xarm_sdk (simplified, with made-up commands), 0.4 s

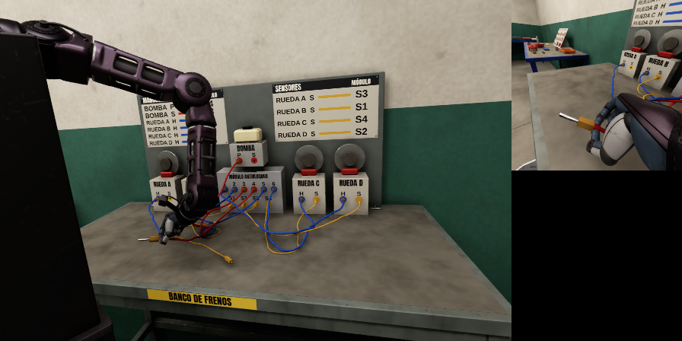R 26 -321 75, 22 54 -82, 93 -37 1, 0, tips 14 29 89, 16 46 91, 5 38 53, -8 36 47, -18 35 43. Base. Camera -701 -34 423, 72 -66 -22, -68 -73 -7
arm.set_servo_cartesian([25.9, -321.0, 75.0, 179.6, -35.3, 68.3])
arm.set_gripper_position(0)
arm.move_thumb(13.8, 29.4, 89.4)
arm.move_index(16.0, 45.6, 91.2)
arm.move_middle(5.2, 37.8, 52.9)
arm.move_ring(-8.1, 36.2, 46.7)
arm.move_little(-18.3, 35.4, 42.8)
base.move(0.0, 0.0, 0.0)

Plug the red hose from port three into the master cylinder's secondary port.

arm.set_servo_cartesian([16.8, -344.7, 88.0, 180.1, -36.4, 55.4])
arm.move_thumb(16.3, 42.5, 82.3)
arm.move_index(19.0, 32.5, 83.2)
arm.move_middle(5.2, 37.8, 52.8)
arm.move_ring(-8.2, 35.6, 47.2)
arm.move_little(-18.0, 34.6, 42.9)
